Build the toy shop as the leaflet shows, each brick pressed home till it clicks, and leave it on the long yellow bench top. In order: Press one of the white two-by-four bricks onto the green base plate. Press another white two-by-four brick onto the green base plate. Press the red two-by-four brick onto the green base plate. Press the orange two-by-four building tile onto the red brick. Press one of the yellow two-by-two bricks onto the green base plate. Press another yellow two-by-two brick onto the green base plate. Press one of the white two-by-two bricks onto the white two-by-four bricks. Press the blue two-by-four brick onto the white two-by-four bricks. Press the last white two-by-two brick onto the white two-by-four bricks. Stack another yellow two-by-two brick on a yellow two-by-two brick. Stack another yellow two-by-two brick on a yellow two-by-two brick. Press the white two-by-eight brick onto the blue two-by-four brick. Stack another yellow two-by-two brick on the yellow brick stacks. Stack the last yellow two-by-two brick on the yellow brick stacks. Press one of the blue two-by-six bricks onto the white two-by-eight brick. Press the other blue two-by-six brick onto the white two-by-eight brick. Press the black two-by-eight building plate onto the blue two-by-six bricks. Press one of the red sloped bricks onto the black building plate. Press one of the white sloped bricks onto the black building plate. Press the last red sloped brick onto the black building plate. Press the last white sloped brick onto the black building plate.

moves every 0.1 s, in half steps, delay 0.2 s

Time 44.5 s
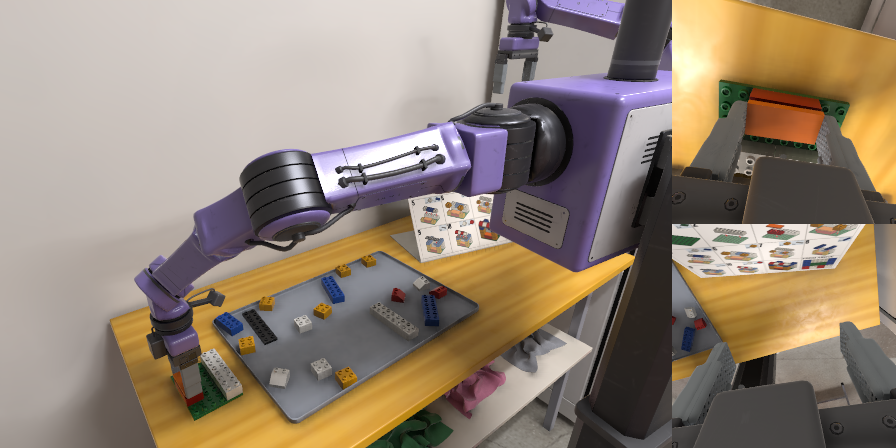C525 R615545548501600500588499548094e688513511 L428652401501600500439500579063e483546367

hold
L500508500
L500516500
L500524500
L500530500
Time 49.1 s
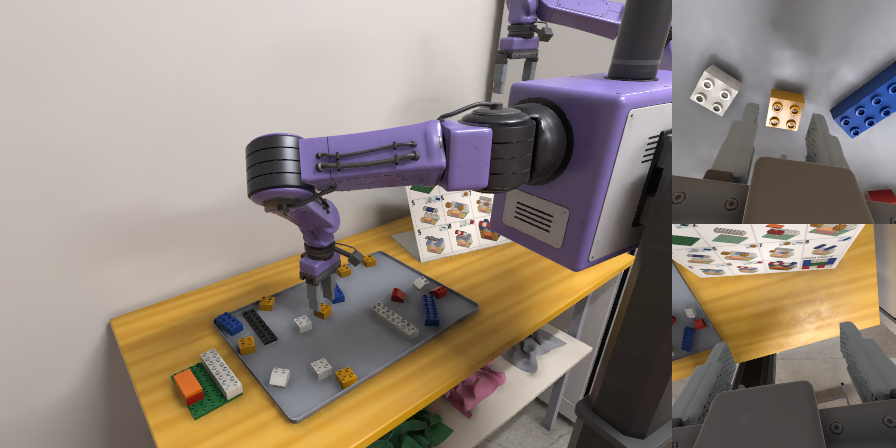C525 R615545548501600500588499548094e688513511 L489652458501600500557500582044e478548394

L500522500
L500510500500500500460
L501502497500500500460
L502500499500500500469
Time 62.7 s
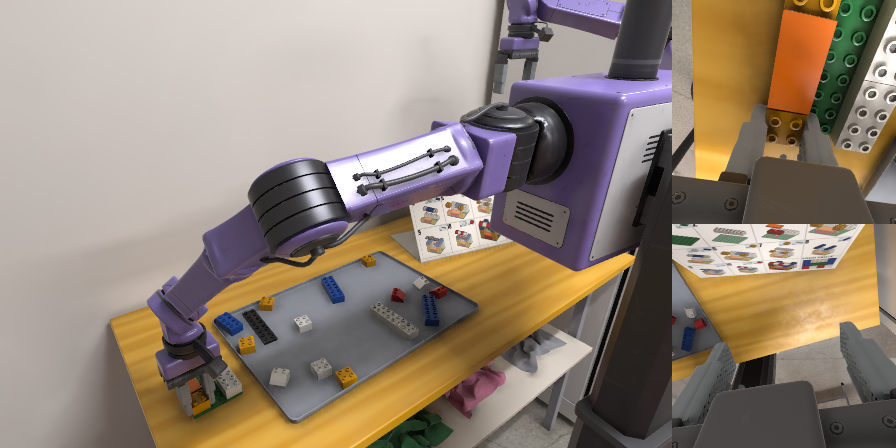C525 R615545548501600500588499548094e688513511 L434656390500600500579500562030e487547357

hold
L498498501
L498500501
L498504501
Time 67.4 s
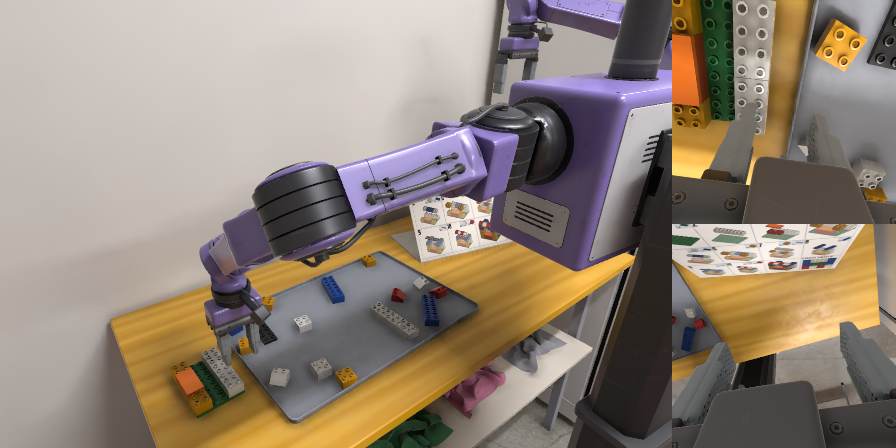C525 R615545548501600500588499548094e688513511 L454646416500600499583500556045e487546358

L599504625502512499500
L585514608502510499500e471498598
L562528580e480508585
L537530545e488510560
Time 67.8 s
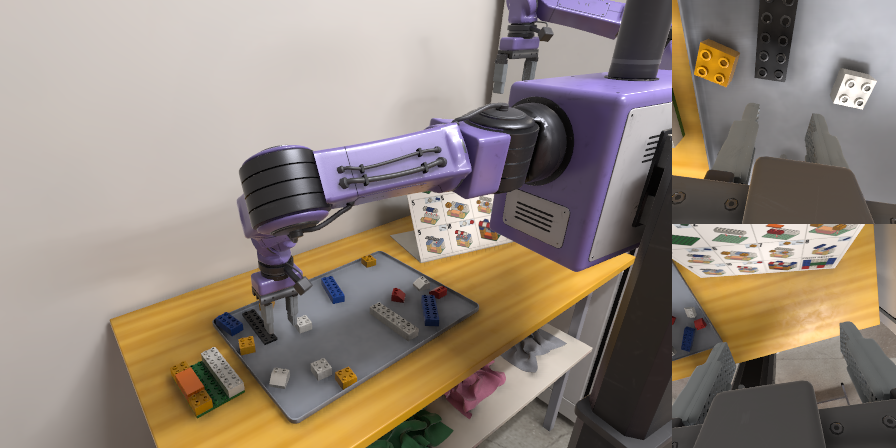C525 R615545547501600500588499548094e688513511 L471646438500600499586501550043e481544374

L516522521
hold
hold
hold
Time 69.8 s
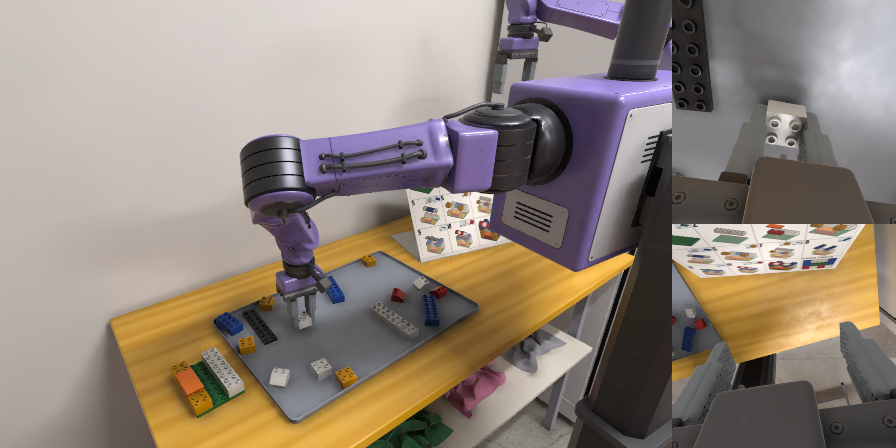C525 R615545548501600500588499548094e688513511 L476651445500600499587500549030e479545381

L374472425500486500500
L366486420498486501500
L365492421498486501500
L370498422498484501500
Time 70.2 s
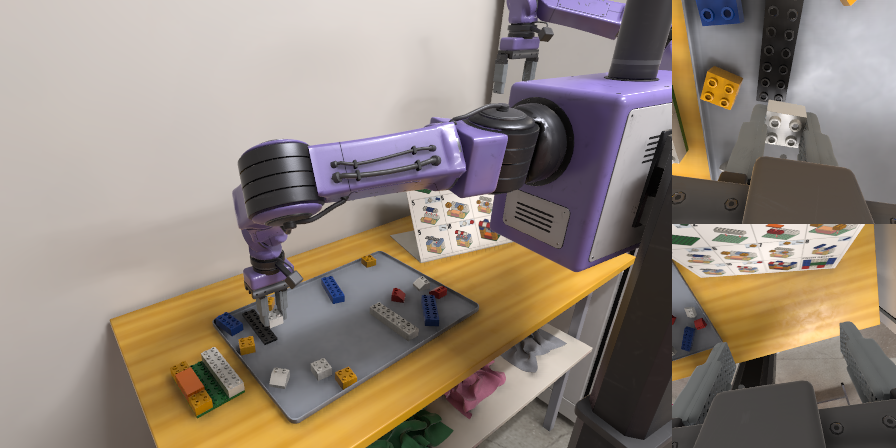C525 R615545547501600500588499548094e688513511 L456645434501600500583499555030e482544370

L378504427500484500500
L403516443
L433526460
L466524480
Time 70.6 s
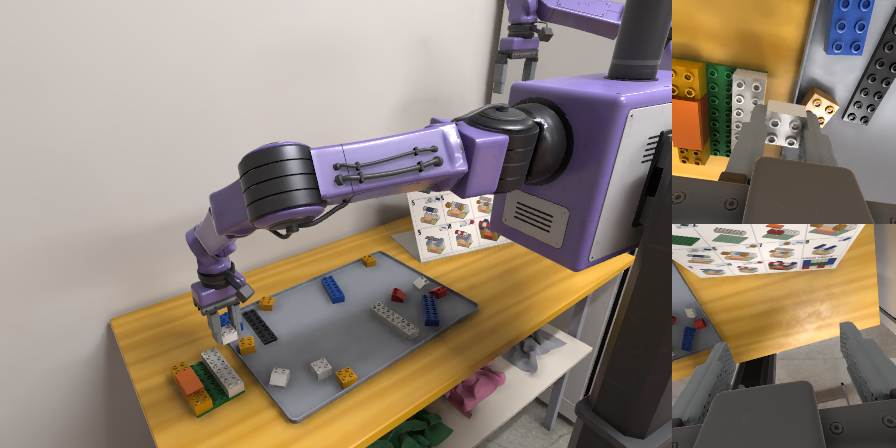C525 R615545548501600500588499548094e688513511 L436646421502600499578499562030e482545371

hold
L497502499
hold
hold
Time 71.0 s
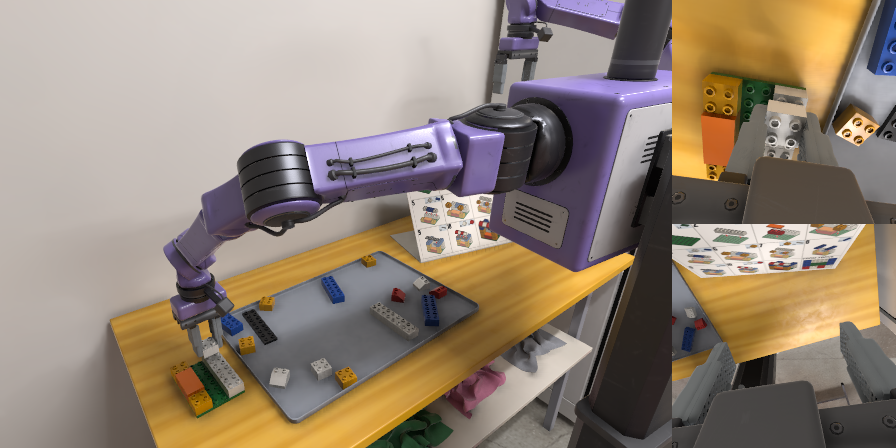C525 R615545548501600500588499548094e688513511 L431649419501600499578500562030e481545374

L502502503
L504504507
L504508507
L503510505
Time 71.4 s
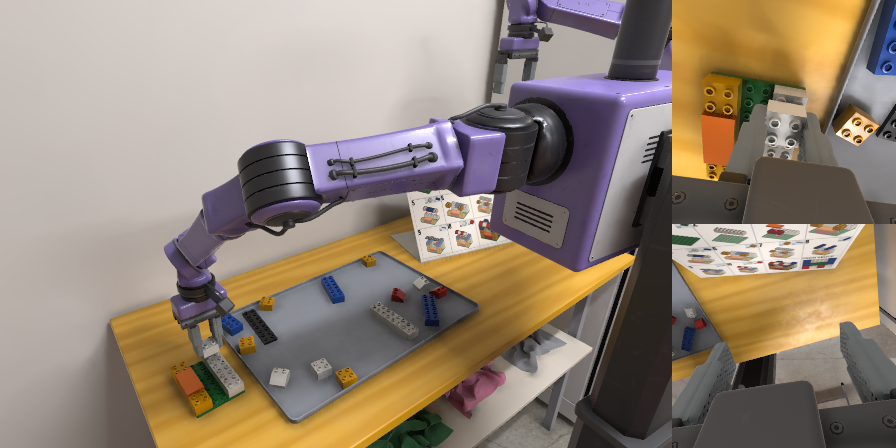C525 R615545547501600500588499548094e688513511 L432649419501600499578500562030e481545374

L500512500
L499510498
hold
hold
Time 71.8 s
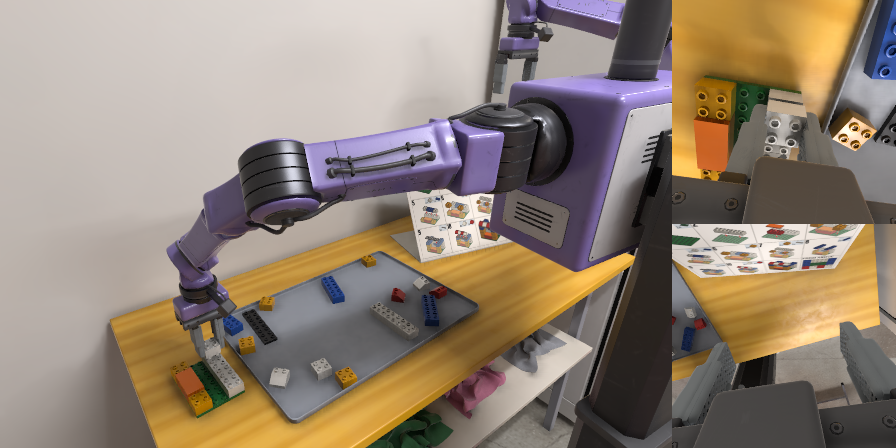C525 R615545548501600500588499548094e688513511 L432651420501600499578500562030e480546376

hold
L500508500e501506502
L500514500e500510504
L500518500
L500522500
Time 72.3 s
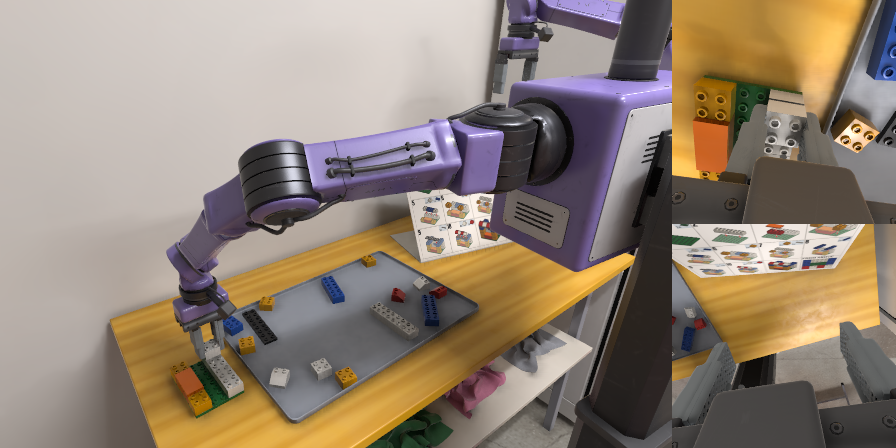C525 R616545547501600500588499548094e688513511 L432651420501600499578500562030e480546376

hold
hold
L500510500
L502502499
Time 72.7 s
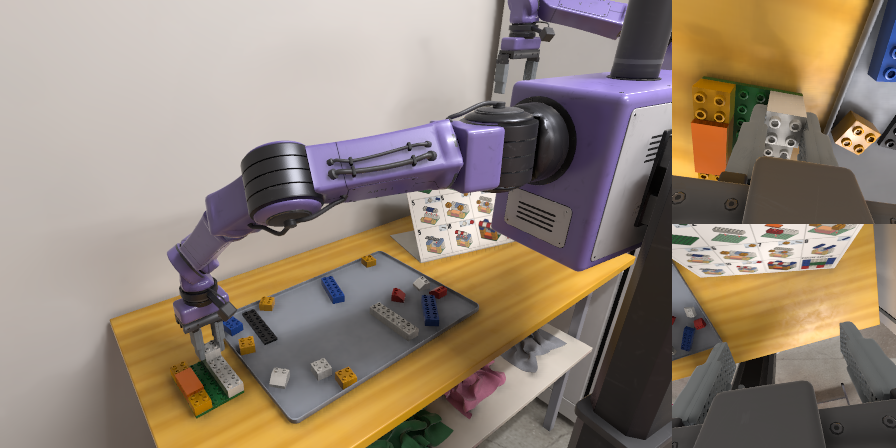C525 R616545547501600500588499548094e688513511 L432652420501600499578500562030e480547377

hold
L500500500
hold
hold
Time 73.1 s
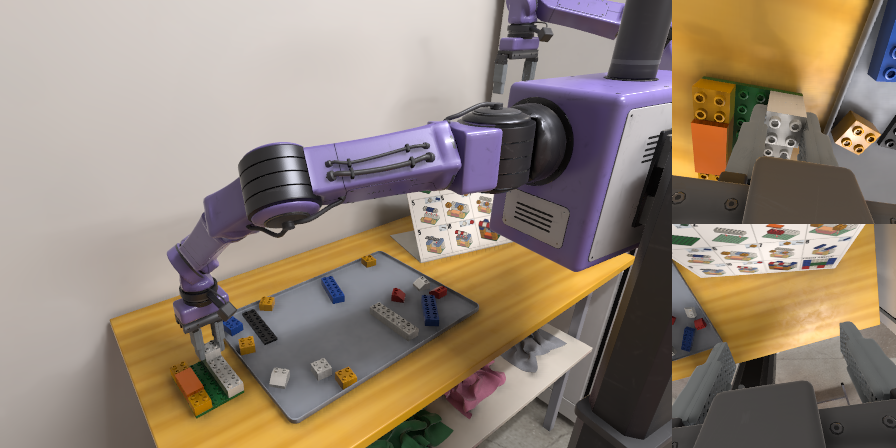C525 R615545547501600500588499548094e688513511 L432652420501600499578500562030e480547376

hold
L500500500500500500514
L500500500500500500510
hold
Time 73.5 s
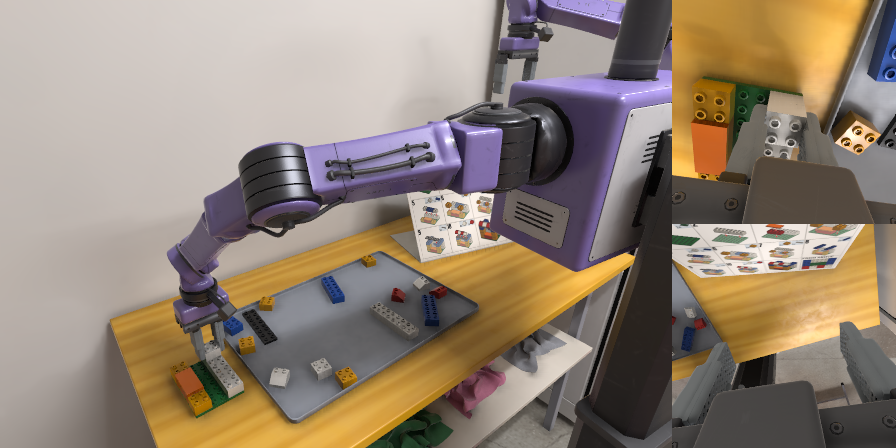C525 R615545548501600500588499548094e688513511 L432652420501600499578500562030e480547376

hold
L502496499
L501476502
L501456511500498500500
L506448552500492500500
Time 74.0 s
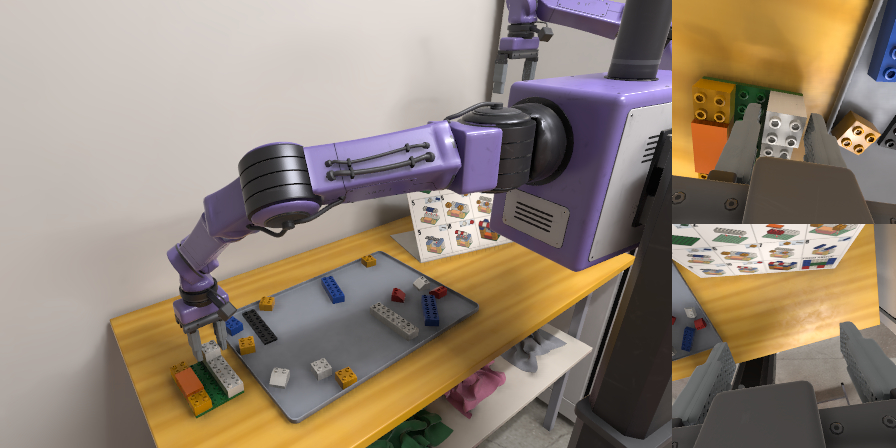C525 R615545548501600500588499548094e688513511 L432651420501600499578500562040e480546375

L512456597500484500503
L514482637500480500500
L512506645500478500500
L510534614500484500500
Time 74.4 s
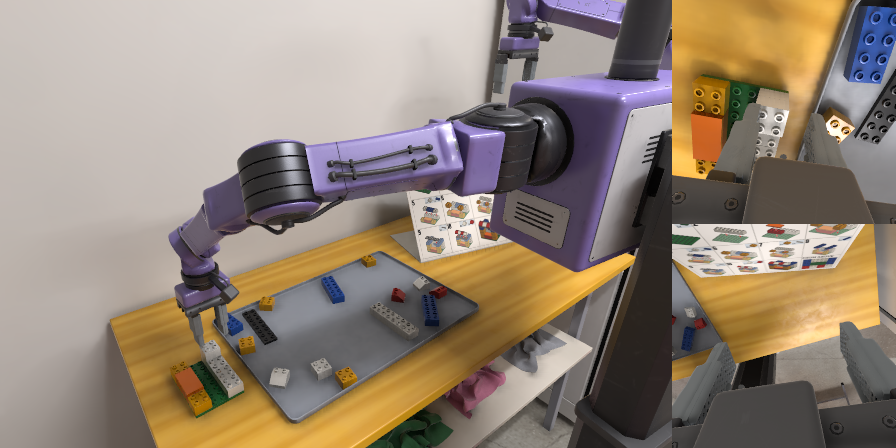C525 R615545547501600500588499548094e688513511 L433644429501600500575500566043e479544380

L507548569500490500500
L504540528
hold
L500506500
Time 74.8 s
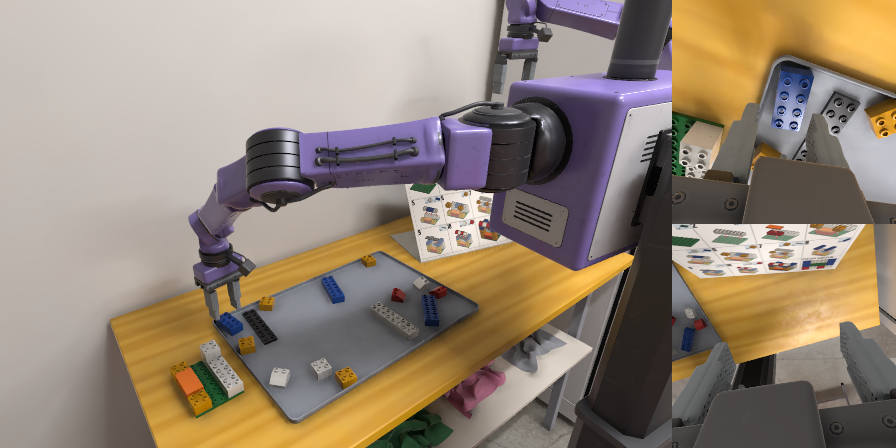C525 R615546548501600500588499548094e688513511 L435649448501600499568500573043e479548397

hold
hold
L502512499
L503522498
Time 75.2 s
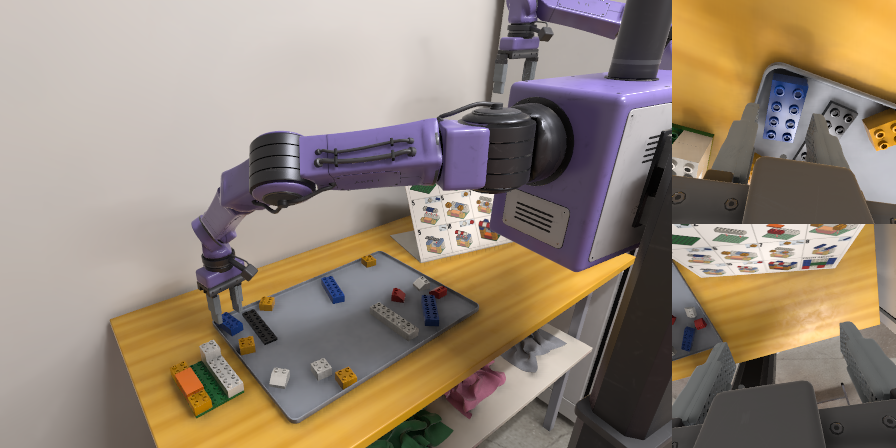C525 R615545547501600500588499548094e688513511 L435650448501600500568500573043e479548397

L503530498
L502528499
L502520499500502500500
L500508500500502500460
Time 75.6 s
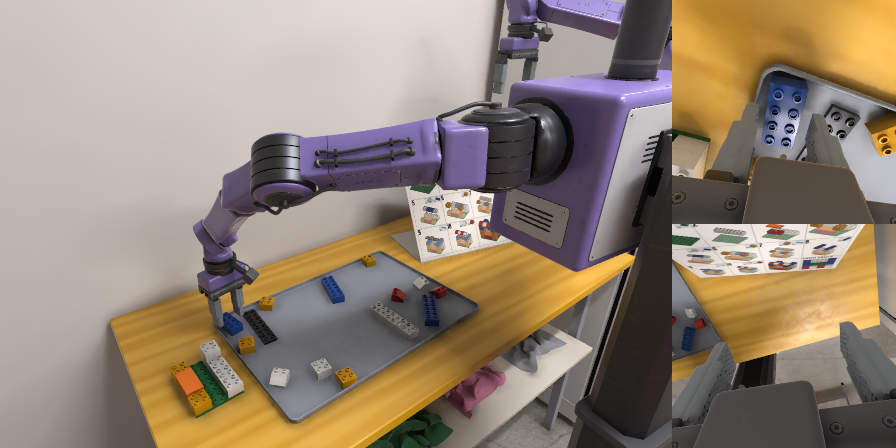C525 R615545547501600500588499548094e688513511 L435654448501600499568500573043e479550399

L500502500500500500460
L500500500500500500460
L500500500500500500490
L500496500500500500490
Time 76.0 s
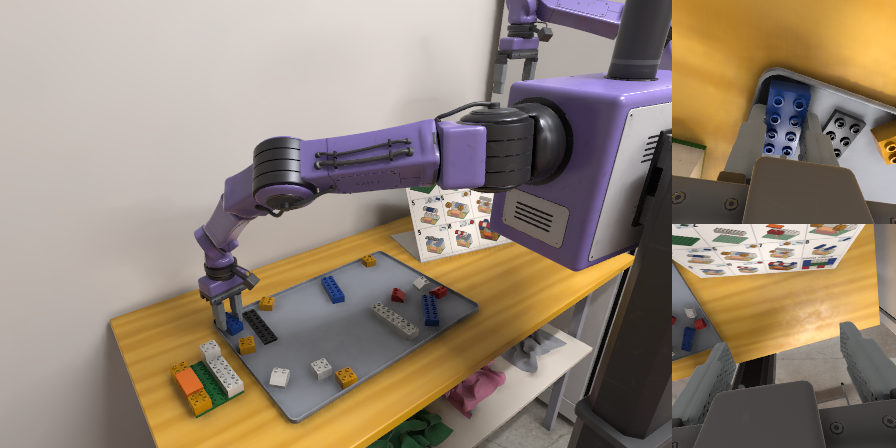C525 R615545548501600500588499548094e688513511 L435656448501600499569500573031e479551400

L500476500500500500490e497490483
L500452493e494480465
L503426468500502500500
L506414434500506500500
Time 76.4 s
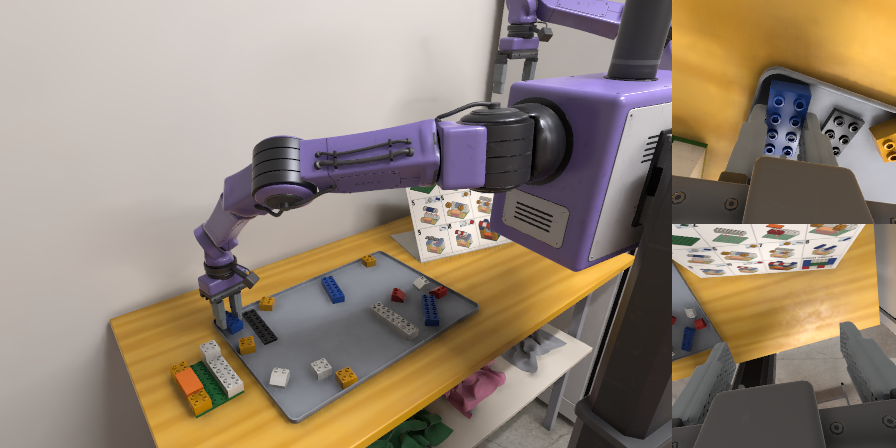C525 R615545548501600500588499548094e688513511 L435653448501600499569500573030e479549397

L511428395500510500500
L515454365499516498500
L518480349499518498500
L518498354499520498500
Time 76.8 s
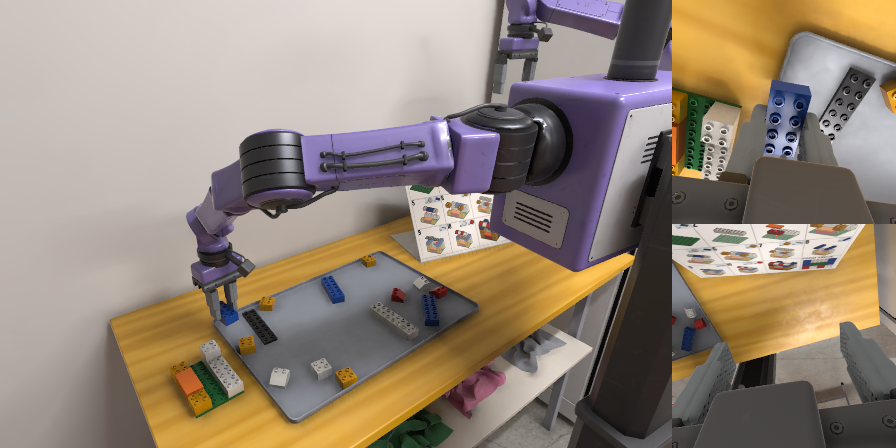C525 R615545548501600500588499548094e688513511 L436640433500600500572500569030e480544377

L516516383
L512526420
L506524458
hold
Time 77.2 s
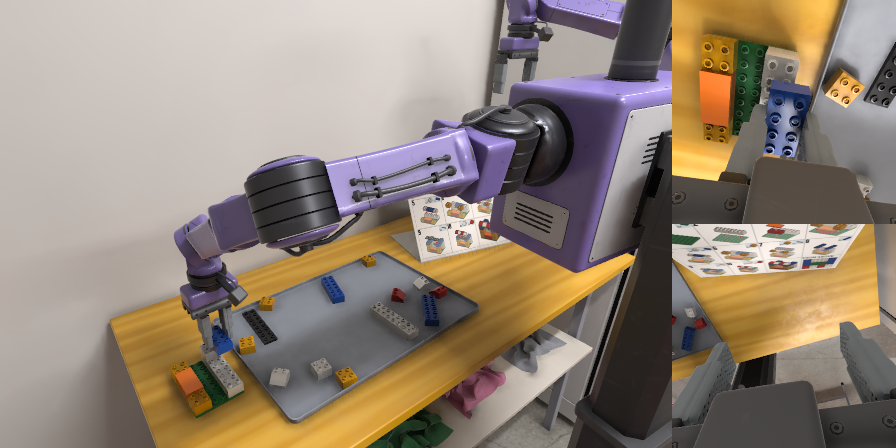C525 R615545547501600500588499548094e688513511 L439641413500600500578500563030e486546360

hold
hold
hold
L502506499500502500500
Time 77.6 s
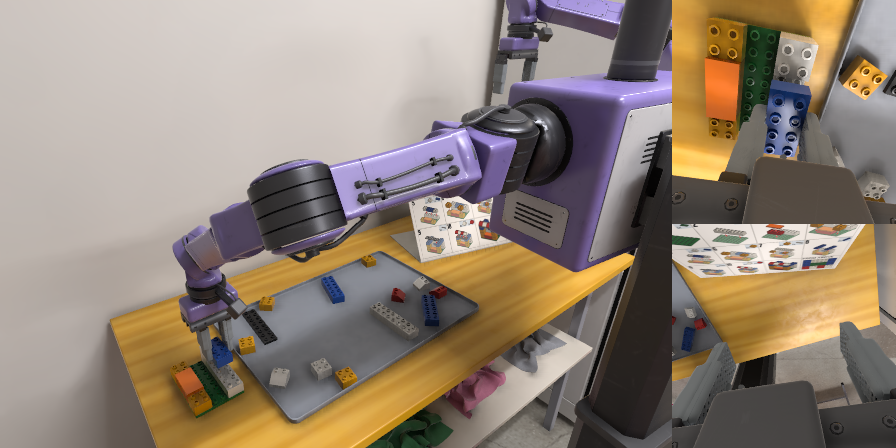C525 R615545548501600500588499548094e688513511 L439643410501600499578500563030e487546358

L502514499
L502524499
L500528500
L500526500
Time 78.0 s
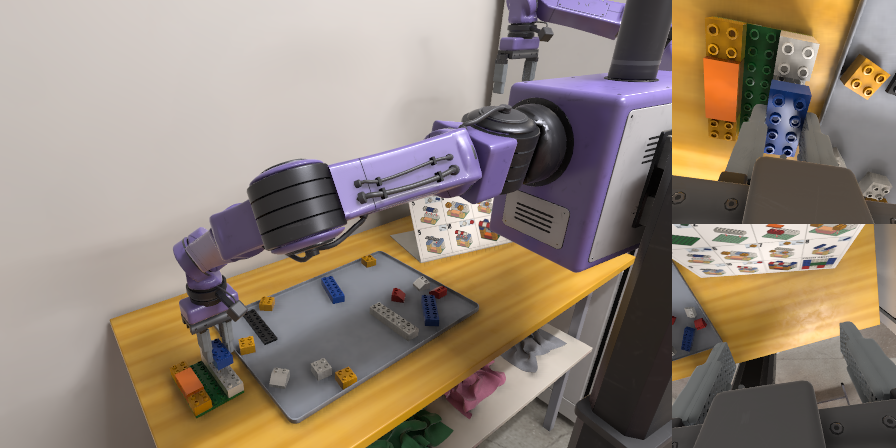C525 R615545547501600500588499548094e688513511 L439645410501600499579500562030e487546359

L499520503
L499514503
L501510502
hold
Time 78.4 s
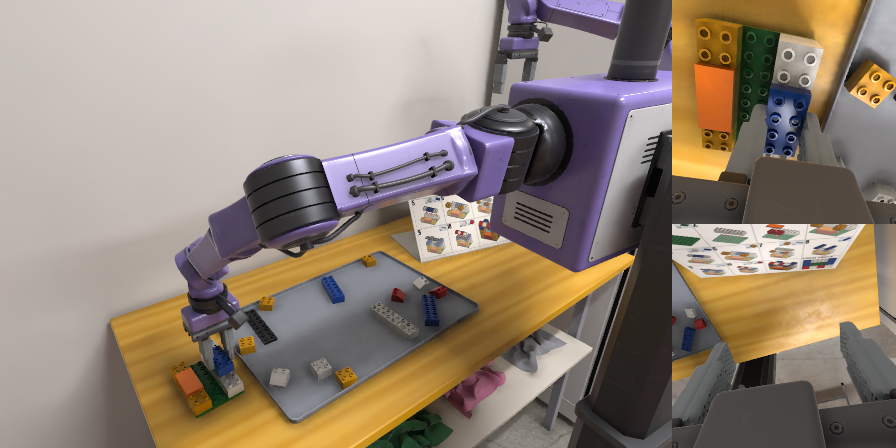C525 R615545548501600500588499548094e688513511 L439649410501600499579500562030e485546362

L500502500
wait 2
L499510498
L499518498
L499524498
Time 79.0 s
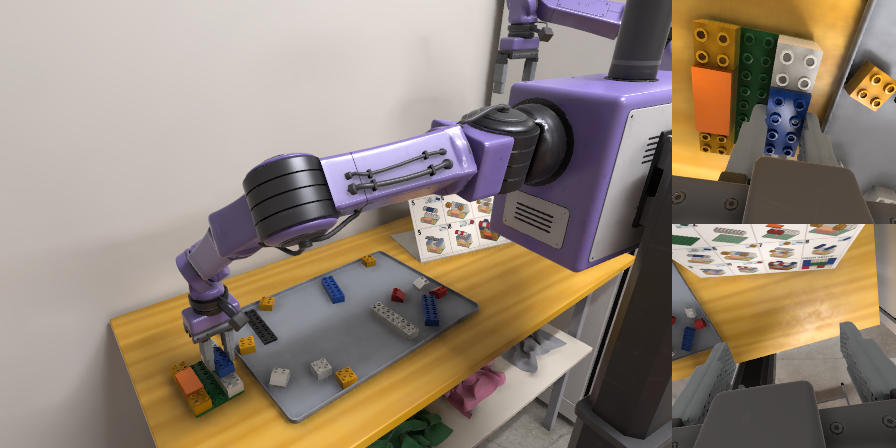C525 R615545547501600500588499548094e688513511 L439650410501600499579500562030e485546362

L499528498
L499530498
L499524498
L499512498
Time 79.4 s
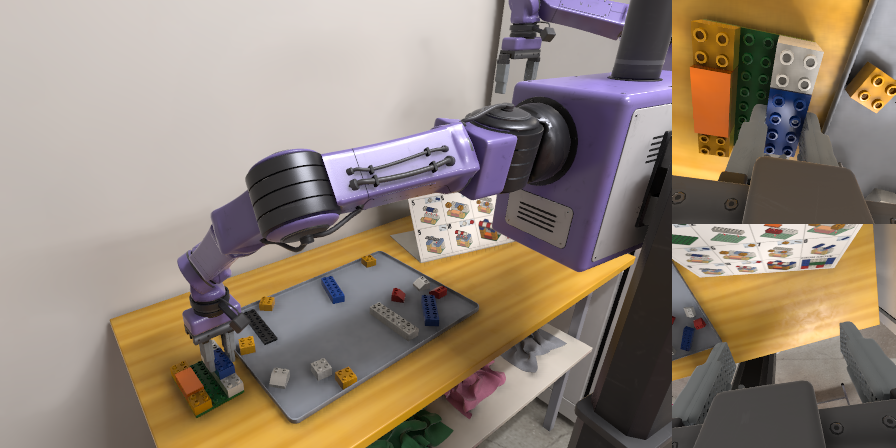C525 R616545547501600500588499548094e688513511 L439651410500600499579500562031e484546364

L501502497
L499500498
hold
L502500499
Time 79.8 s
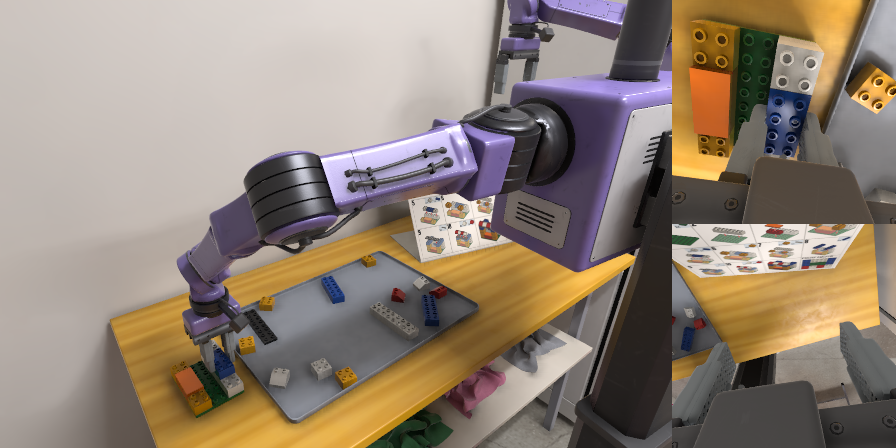C525 R615545548501600500588499548094e688513511 L439651410500600499579500562030e485546362

hold
hold
hold
hold
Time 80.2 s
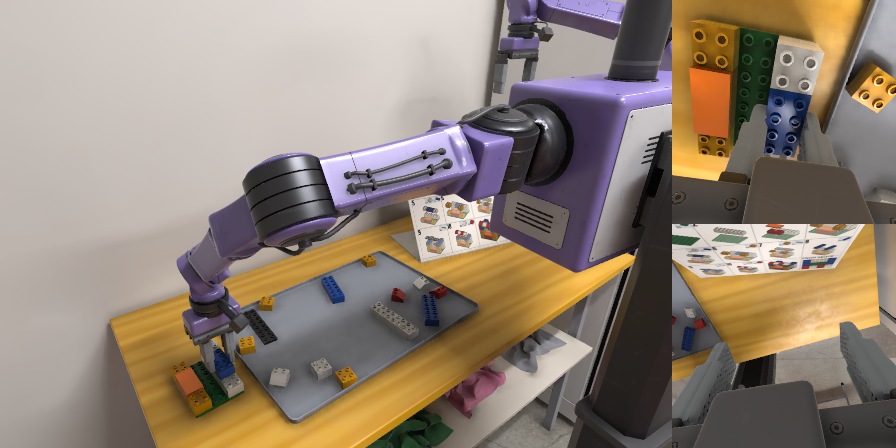C525 R615545548501600500588499548094e688513511 L439651410500600499579500562030e485546363

L500500500500500500515
L500500500500500500510
hold
hold
L500490500
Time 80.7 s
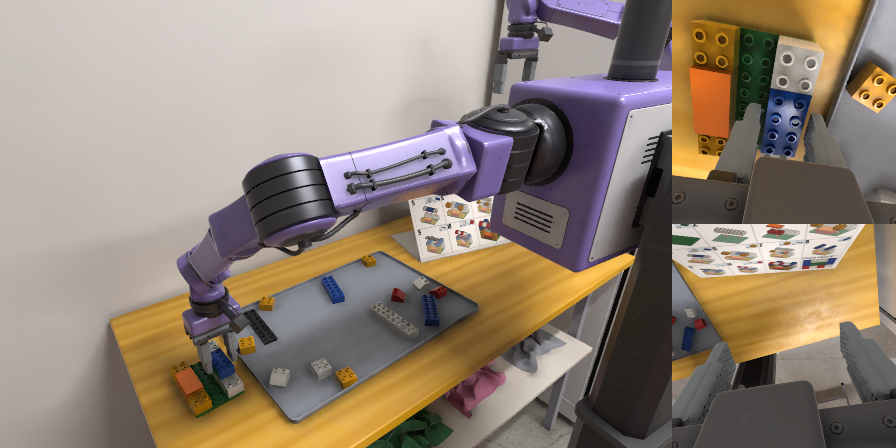C525 R615545548501600500588499548094e688513511 L439651410500600499579500562040e485546362

L501470502
L523456500499502498500
L564452503499504498500e532502440
L604466500500508500500
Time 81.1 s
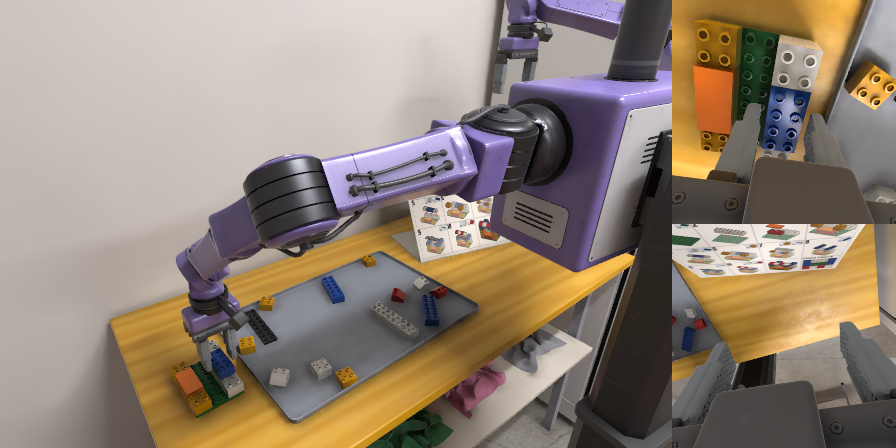C525 R615545548501600500588499548094e688513511 L440647410501600499579500562040e486546359

L632484501500510500500
L645500500500512500505
L651510501499514498500
L649518502499514498503
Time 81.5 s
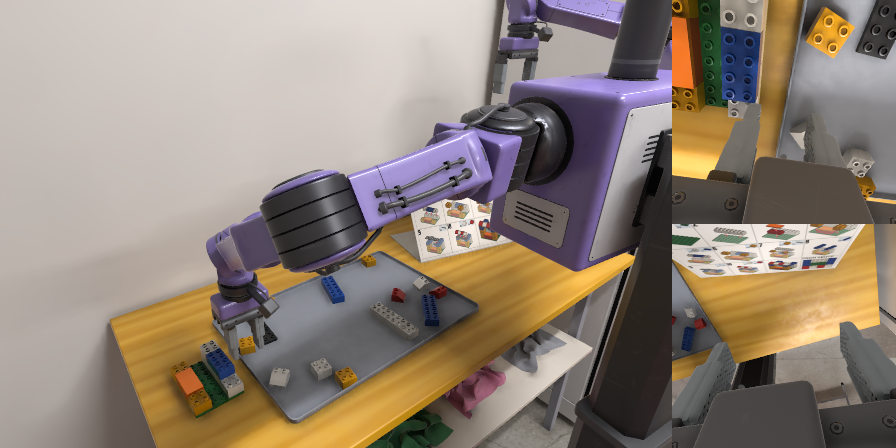C525 R615545547501600500588499548094e688513511 L459643410500600499582500558040e494547348

L643524501499514498500
L620530500500510500500
L585536500
L548532500
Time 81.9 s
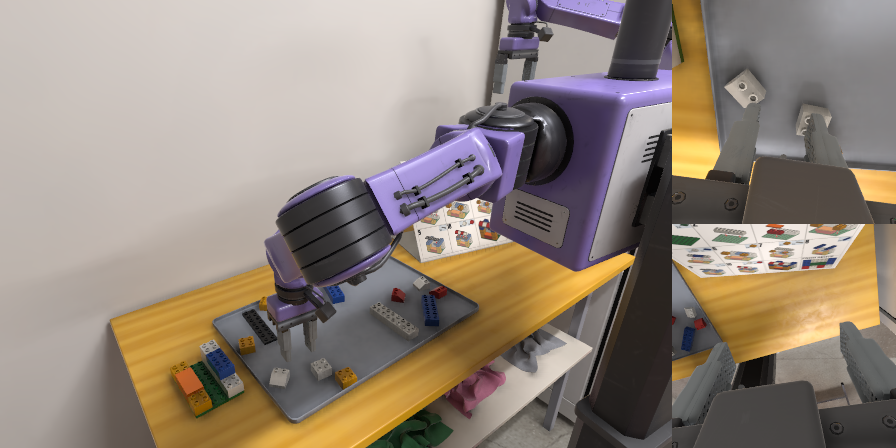C525 R615545548501600500588499548094e688513511 L483646411500600499586501551043e497546344

L521522500
L506510499501500497500
hold
L500500500
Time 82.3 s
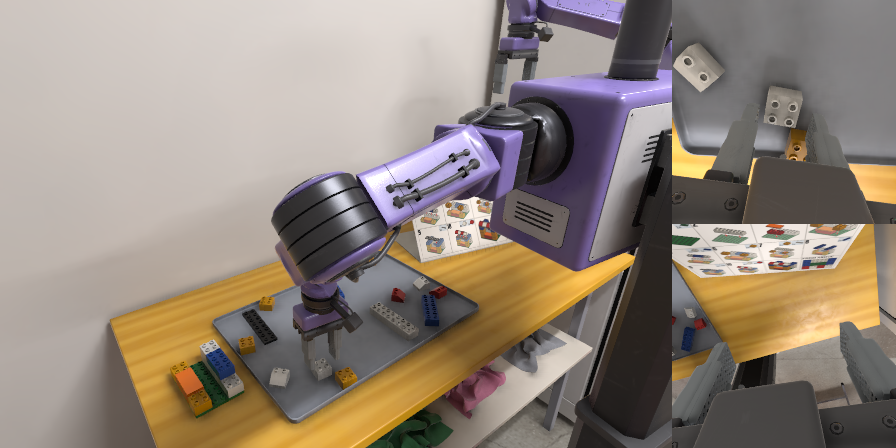C525 R615545548501600500588499548094e688513511 L489651411500600499586500550043e496546346

hold
L498506501
L497520499500502500500
L497532499
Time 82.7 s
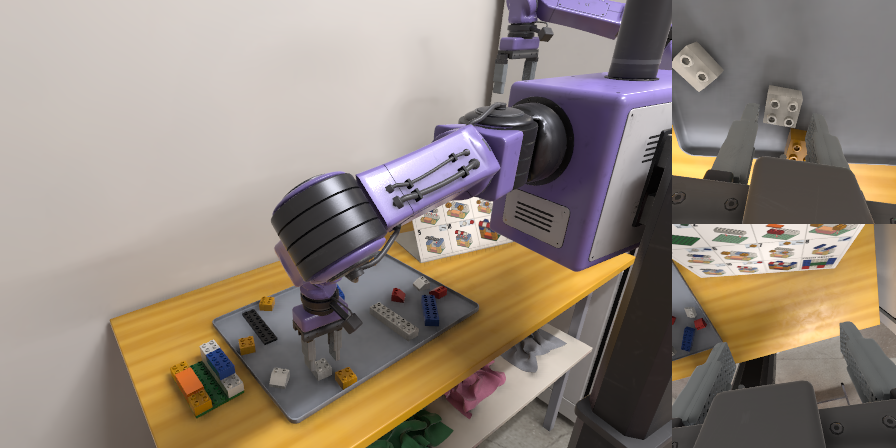C525 R615545547501600500588499548094e688513511 L489651411501600499586500550043e496547346

L497534499
L497526499
L499514498
L500506500500500500460
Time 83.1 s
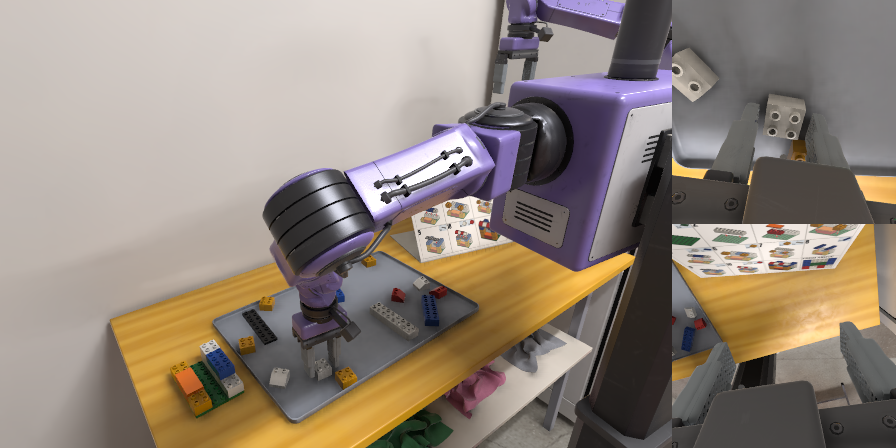C525 R615545548501600500588499548094e688513511 L489656411501600499587500550043e493547350

L502500499500500500460
L500500500500500500464
hold
L500488500
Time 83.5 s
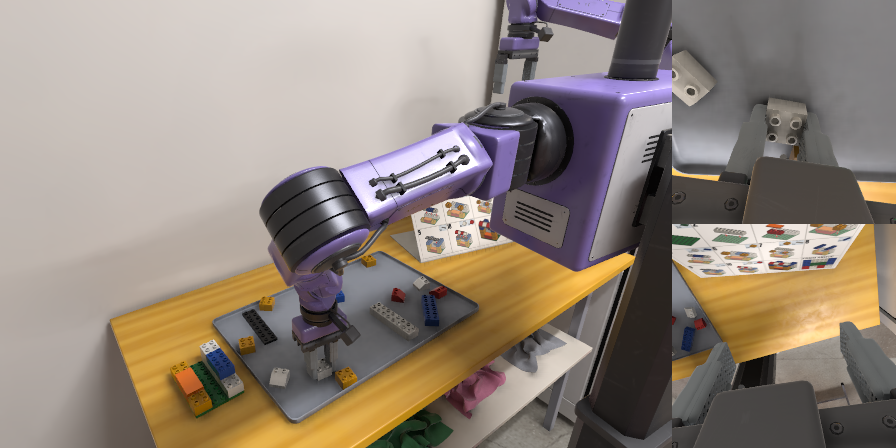C525 R615545548501600500588499548094e688513511 L489657410501600499587500549030e492547350

L500464500
L476442495500498500500
L434432482500494500500
L390438473500488500500
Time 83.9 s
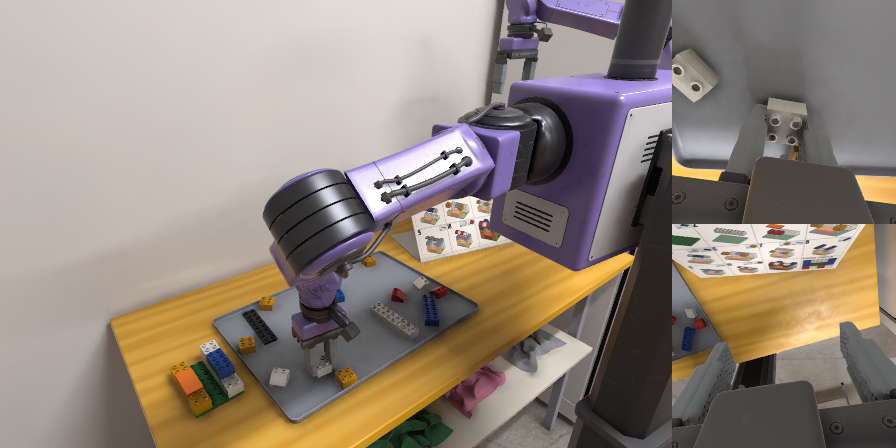C525 R615545548501600500588499548094e688513511 L489654411501600499587500550030e493547348

L358452466500484500500
L346468464500482500500
L343480463498482501500
L362494468499484503500
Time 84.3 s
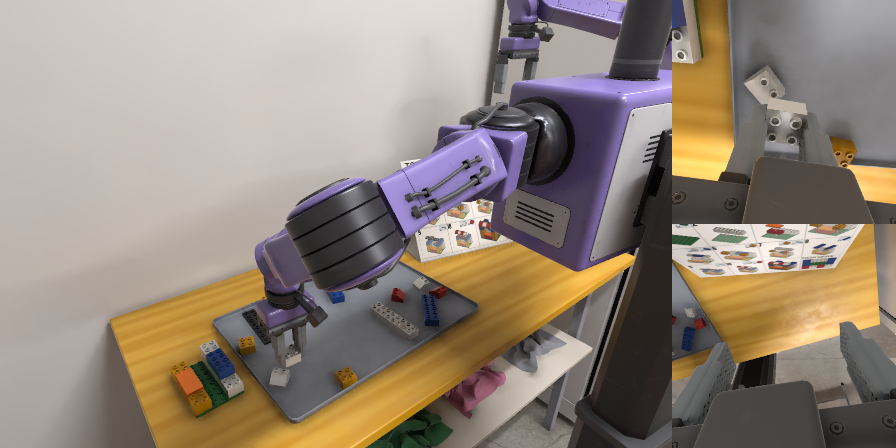C525 R615545547501600500588499548094e688513511 L468643405501600499583499556030e499547342

L397510476
L436518486
L470516492
hold
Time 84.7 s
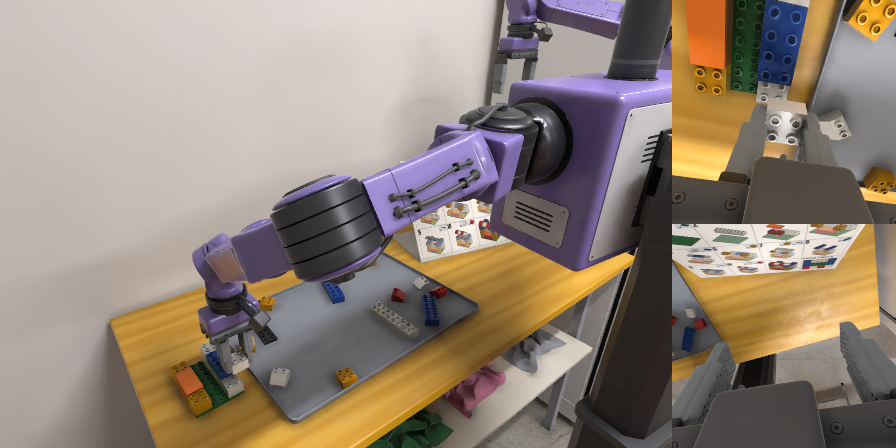C525 R615545548501600500588499548094e688513511 L449643401501600499578500562030e495547346

hold
hold
hold
hold
L503504501
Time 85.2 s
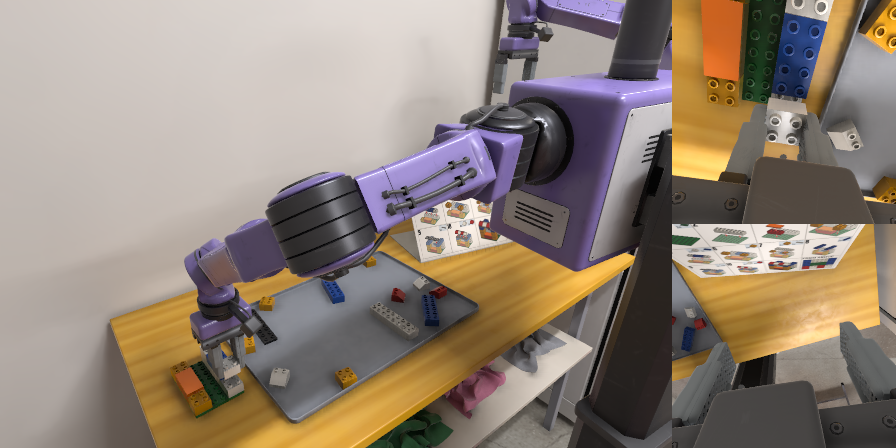C525 R615545548501600500588499548094e688513511 L447645400500600499578500562030e494547348

L504510500
L504520500
L502524499
L500524500
L498520501
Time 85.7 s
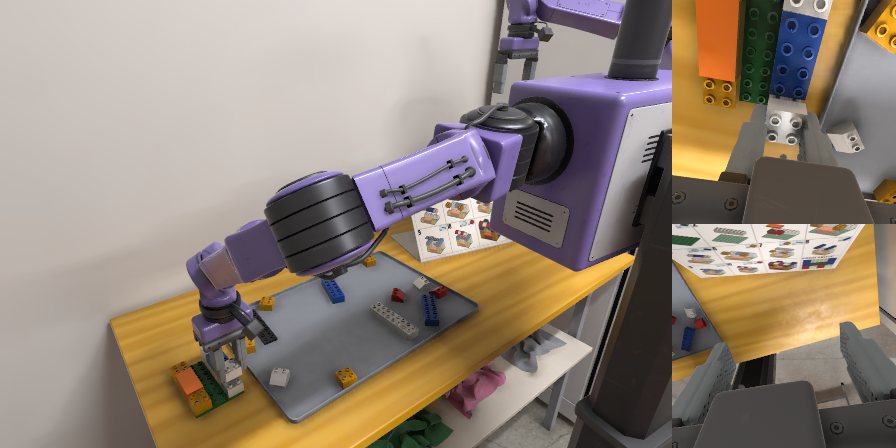C525 R615545547501600500588499548094e688513511 L447647400500600499579500562030e493547349

L499516503
L499510503
hold
hold
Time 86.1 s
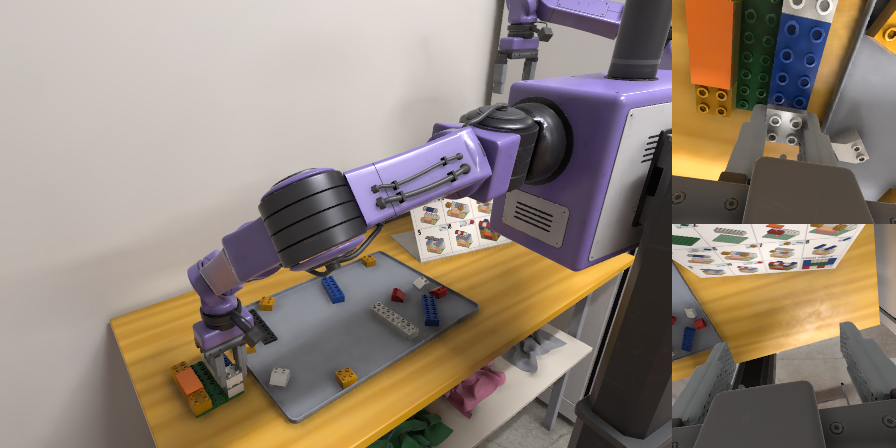C525 R615545548501600500588499548094e688513511 L447650400500600499579500562030e491547351

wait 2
L500498500
L500496500
hold
L501496497
L501500497
